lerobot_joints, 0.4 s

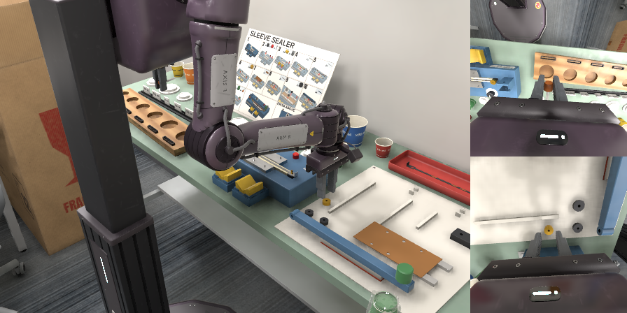R joints -16 4 8 96 -31 -80 -64, 351 -258 44, 0 -1 -100, -100 5 0, 29. L joints 55 86 -88 137 -68 -25 132, 248 295 218, 0 0 -100, 5 100 0, 17. Torso joints 947. Base. Camera -479 -870 779, 56 65 -52, 73 -68 -6
{"right_j1.pos": -16.1, "right_j2.pos": 3.6, "right_j3.pos": 8.0, "right_j4.pos": 96.5, "right_j5.pos": -30.5, "right_j6.pos": -79.6, "right_j7.pos": -64.0, "right_grip.pos": 26, "left_j1.pos": 55.1, "left_j2.pos": 86.3, "left_j3.pos": -88.0, "left_j4.pos": 136.6, "left_j5.pos": -67.6, "left_j6.pos": -24.5, "left_j7.pos": 132.2, "left_grip.pos": 15, "t1.pos": 947.5, "forward.pos": 0.0, "left.pos": 0.0, "turn_left.pos": 0.0}

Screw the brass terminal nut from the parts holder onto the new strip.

{"right_j1.pos": -16.0, "right_j2.pos": 4.8, "right_j3.pos": 6.7, "right_j4.pos": 94.6, "right_j5.pos": -29.5, "right_j6.pos": -77.6, "right_j7.pos": -63.5, "right_grip.pos": 26, "left_j1.pos": 55.1, "left_j2.pos": 86.3, "left_j3.pos": -88.0, "left_j4.pos": 136.6, "left_j5.pos": -67.6, "left_j6.pos": -24.5, "left_j7.pos": 132.2, "left_grip.pos": 0, "t1.pos": 947.5, "forward.pos": 0.0, "left.pos": 0.0, "turn_left.pos": 0.0}
